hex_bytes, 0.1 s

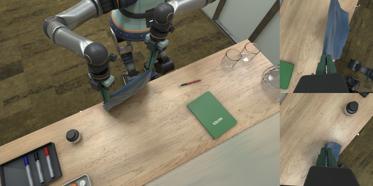R -149 634 288, -6 98 -19, -86 5 51, 4. L 30 635 441, -18 94 -29, -79 4 61, 2. Camera 1592, -2 90 44, 100 2 0

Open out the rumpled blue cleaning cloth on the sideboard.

81074A8E481F8697AEFFF7DA73F8CF81D8677B6FFF
